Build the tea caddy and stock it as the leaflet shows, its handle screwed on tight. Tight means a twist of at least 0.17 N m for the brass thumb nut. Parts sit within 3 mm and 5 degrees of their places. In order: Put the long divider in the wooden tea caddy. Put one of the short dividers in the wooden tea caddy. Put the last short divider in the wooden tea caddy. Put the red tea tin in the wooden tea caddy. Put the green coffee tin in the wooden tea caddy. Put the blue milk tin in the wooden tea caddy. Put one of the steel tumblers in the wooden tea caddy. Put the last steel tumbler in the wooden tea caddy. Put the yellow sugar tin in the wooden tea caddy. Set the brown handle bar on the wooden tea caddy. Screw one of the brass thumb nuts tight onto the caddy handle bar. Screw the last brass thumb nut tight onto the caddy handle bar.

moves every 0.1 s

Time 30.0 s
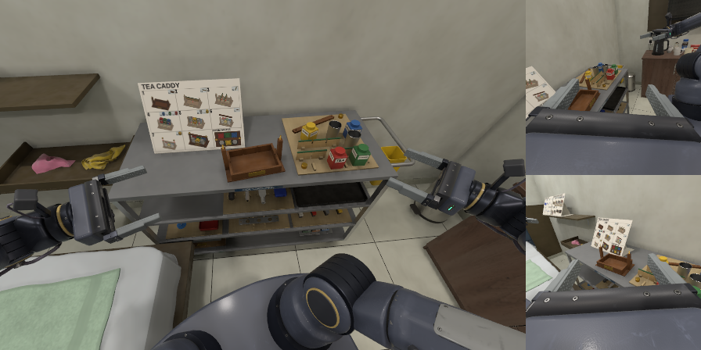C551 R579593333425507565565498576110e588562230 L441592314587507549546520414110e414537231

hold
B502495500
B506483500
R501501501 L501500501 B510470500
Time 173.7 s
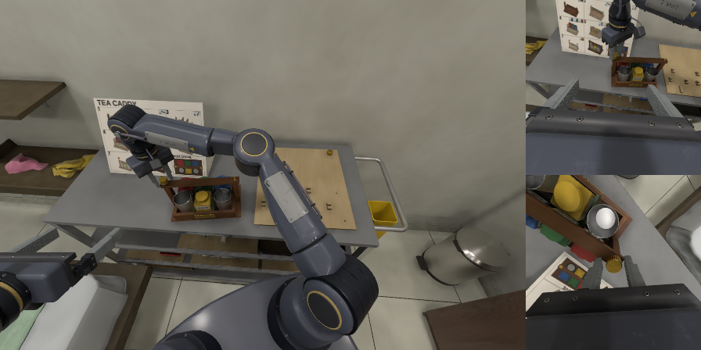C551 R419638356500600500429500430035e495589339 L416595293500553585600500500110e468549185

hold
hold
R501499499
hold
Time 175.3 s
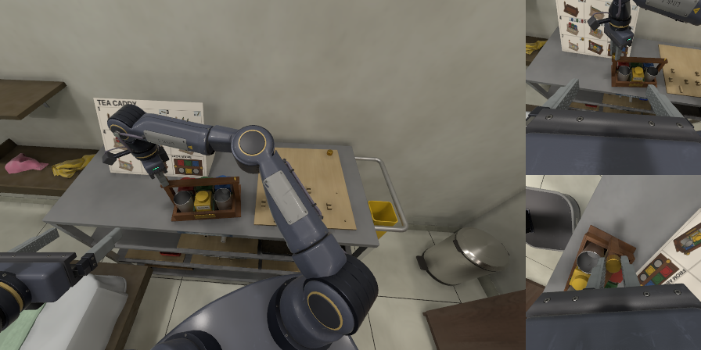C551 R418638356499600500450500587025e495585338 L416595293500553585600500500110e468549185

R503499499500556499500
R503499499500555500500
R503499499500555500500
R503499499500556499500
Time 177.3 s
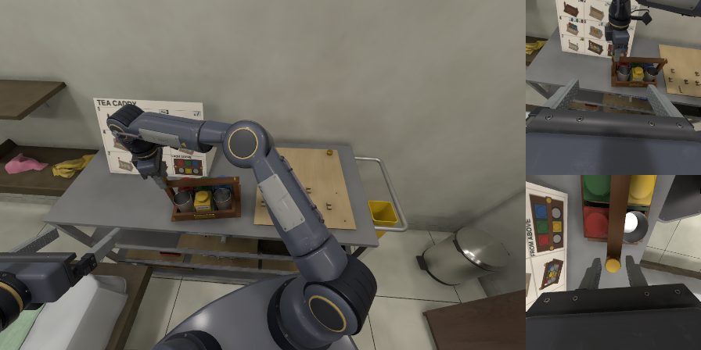C551 R419638356500600500524500403037e493576332 L416595293500553585600500500110e468549185

R501500499500478500500
R501500499500457500500
R501500500500447500500
R501499499500446500500
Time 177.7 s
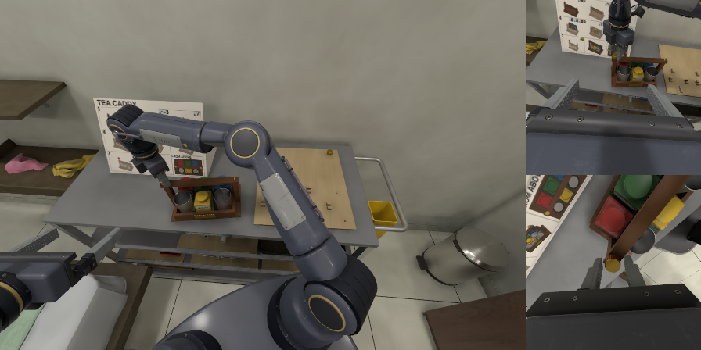C551 R419638356500600500576500435036e493578333 L416595293500553585600500500110e467549185

R501499499500445500500
R501499500500446500500
R501499500500445500500
R501499499500446500500
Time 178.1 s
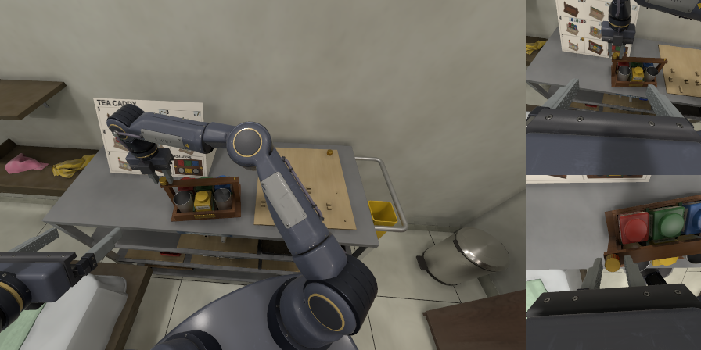C551 R419638356500600500600500510036e494580334 L416595293500553585600500500110e468549185

R501500499500445500500
R501500499500446500500
R501499499500446500500
R501499500500446500500
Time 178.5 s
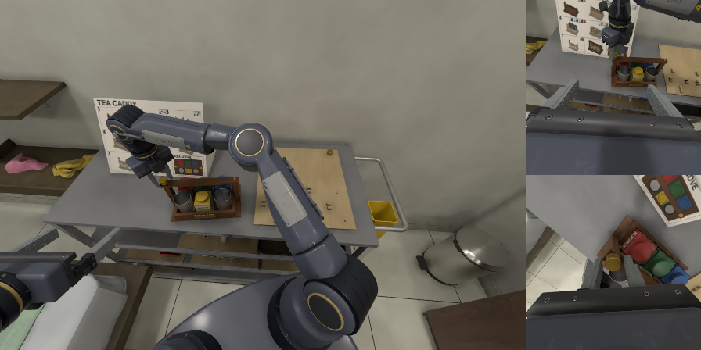C551 R419638356500600501561499579036e494582336 L416595293500553585600500500110e468549185

R501499500500446500500
R501499499499446500500
R501499499499445500500
R501500500500446501500
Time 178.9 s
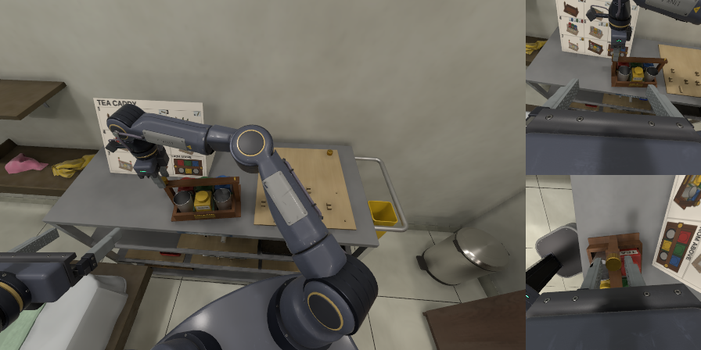C551 R419638356500600500486500599036e494584337 L416595293500553585600500500110e468549185

R501500499500446501500
R501499499500445500500
R501499499500445500500
R501499500500445500500
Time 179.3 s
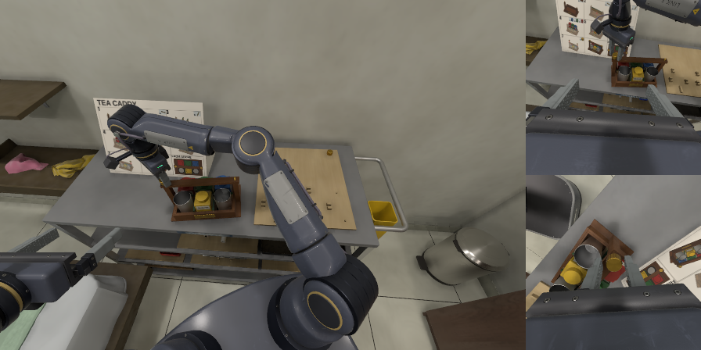C551 R419638356500600500419500558036e495586338 L416595293500553585600500500110e468549185

R501499499500445500500
R501499499500446500500
R501499499500445500500
R501500500500445500500
